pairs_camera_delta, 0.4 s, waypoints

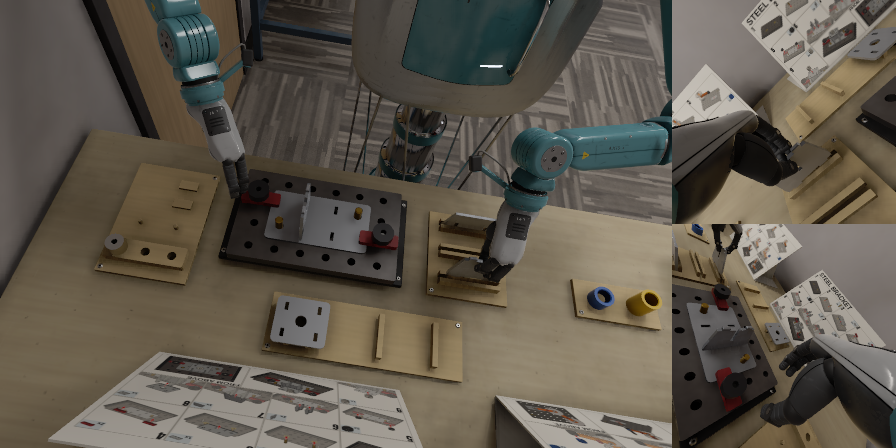R -180 -91 771, -10 48 87, 37 83 -42, 56, tips 15 11 124, 21 83 126, 4 82 126. L 267 72 794, -9 49 87, 14 -86 49, 1, tips 15 -38 124, 23 -54 125, 7 -54 125. Base. Camera 800, 10 -48 -87

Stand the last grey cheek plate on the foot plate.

R: position x=+0 y=+0 z=+1 grip=+1 thumb thumb_x=+0 thumb_y=-1 thumb_z=+0 index index_x=+0 index_y=+0 index_z=+0 middle middle_x=+0 middle_y=+0 middle_z=+0 | L: position x=+2 y=-8 z=-16 rotation rx=+0.1 ry=+0.0 rz=-0.1 grip=-1 thumb thumb_x=+2 thumb_y=-11 thumb_z=-4 index index_x=-1 index_y=+5 index_z=-2 middle middle_x=-1 middle_y=+5 middle_z=-2 | base forward=+0 left=+0 turn_left=+0.0
